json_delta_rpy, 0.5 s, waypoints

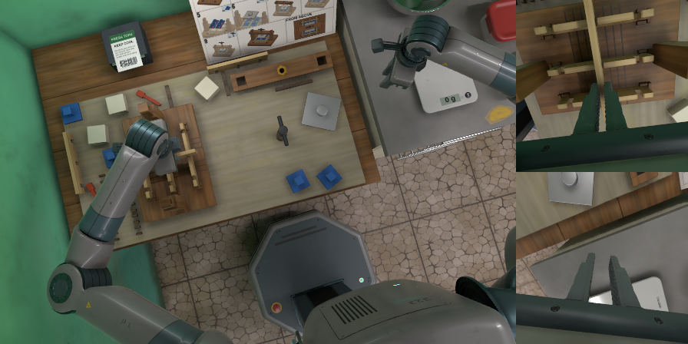R 594 -291 165, 0 -1 -100, 84 -54 0, 24. L 573 331 121, 0 -1 -100, 100 -5 0, 9. Base. Camera 358 155 1199, 9 -3 -100, -30 -95 0

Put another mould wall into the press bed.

{"right": {"position": {"x": -0.1, "y": -0.2, "z": 0.0}, "rotation": {"roll": 0.3, "pitch": 0.0, "yaw": 0.0}}, "left": {"position": {"x": 0.0, "y": 0.0, "z": -14.0}, "grip": 0.00}, "base": {"forward": 0.2, "left": -0.5, "turn_left": 0.0}}
